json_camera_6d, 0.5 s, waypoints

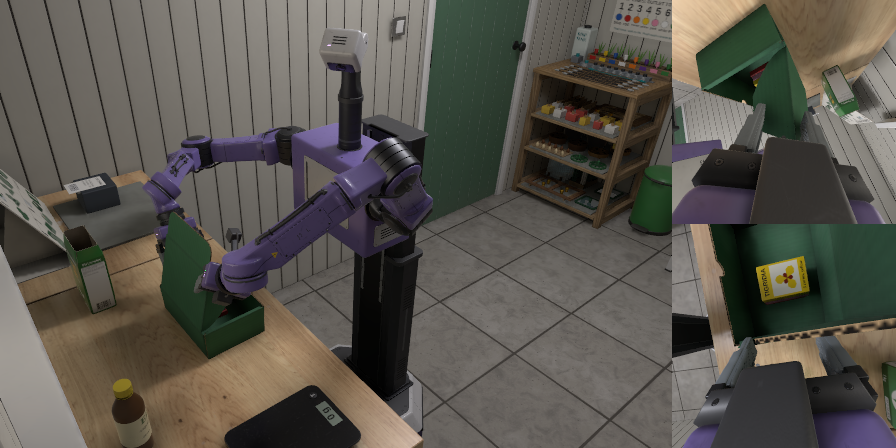R -375 112 1385, 28 95 16, -78 32 -53, 86. L -265 141 1165, -48 27 84, -87 -30 -40, 52. Base. Camera 904, 1 -85 -52
{"right": {"position": [-0.375, 0.112, 1.385], "rotation": [0.554, -0.024, -0.832, -0.783, 0.324, -0.530], "gripper": 0.086}, "left": {"position": [-0.265, 0.141, 1.165], "rotation": [-0.145, 0.914, -0.379, -0.868, -0.301, -0.395], "gripper": 0.052}, "base": [0.000, 0.000, 0.000]}

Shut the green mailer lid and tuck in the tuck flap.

{"right": {"position": [-0.378, 0.121, 1.389], "rotation": [0.558, -0.012, -0.830, -0.784, 0.320, -0.532], "gripper": 0.086}, "left": {"position": [-0.238, 0.163, 1.200], "rotation": [-0.176, 0.862, -0.475, -0.801, -0.405, -0.440], "gripper": 0.049}, "base": [0.000, 0.000, 0.000]}
